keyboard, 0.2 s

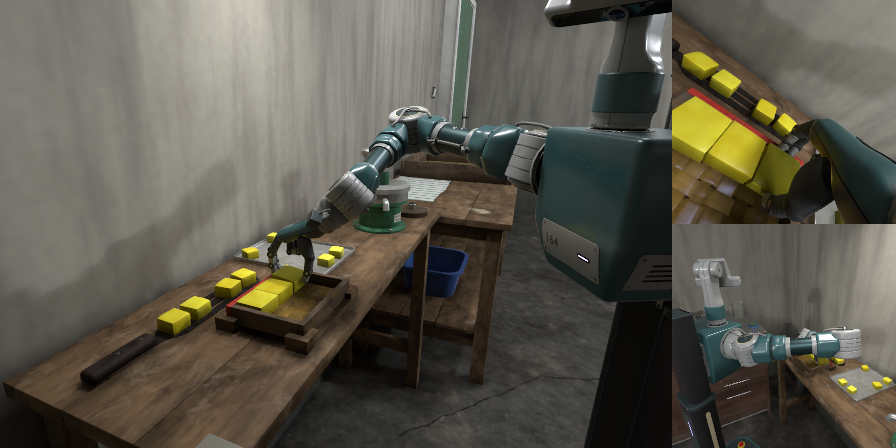R -97 361 803, -12 99 5, -89 -14 43, 55, tips 16 11 125, 24 81 125, 6 81 125, -10 41 60, -22 40 55. Base. Camera 418, 0 30 95, 100 0 0

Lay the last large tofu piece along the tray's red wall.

> f1 thumb 0 -5 0 index 1 3 0 middle 0 3 0
